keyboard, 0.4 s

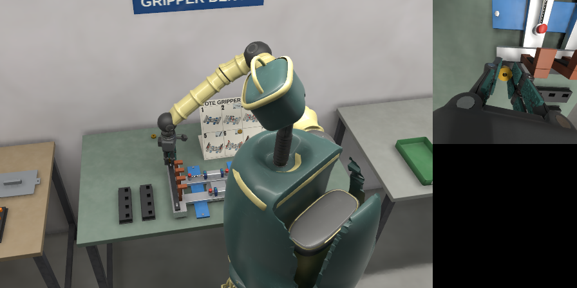R -195 1455 1449, 0 100 1, -5 1 -100, 23. Base. Camera 1568, 1 68 73, 100 -2 0

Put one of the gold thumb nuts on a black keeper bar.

> a1 f10 w1 x8
